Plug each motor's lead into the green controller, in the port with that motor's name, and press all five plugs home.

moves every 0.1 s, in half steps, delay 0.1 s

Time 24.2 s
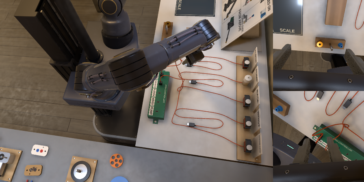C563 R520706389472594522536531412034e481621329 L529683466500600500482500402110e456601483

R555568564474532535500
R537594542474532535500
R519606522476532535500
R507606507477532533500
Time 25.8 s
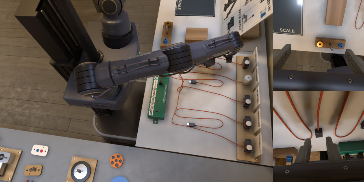C563 R531744404434574512482500402026e510665361 L529683466500600500482500402110e456601483

R492516501e501512492
Re501510494
hold
hold
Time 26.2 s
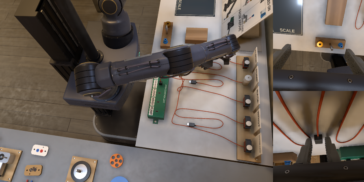C563 R529748405434575512482500402026e510666360 L529684466500600500482500402110e456601483

R498498498500500500474
hold
hold
hold
hold
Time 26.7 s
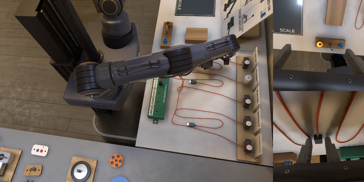C563 R529748404434574512482500402019e510666360 L529683466500600500482500402110e455601483

hold
hold
hold
R498478498505494493500
R498452498510488485500
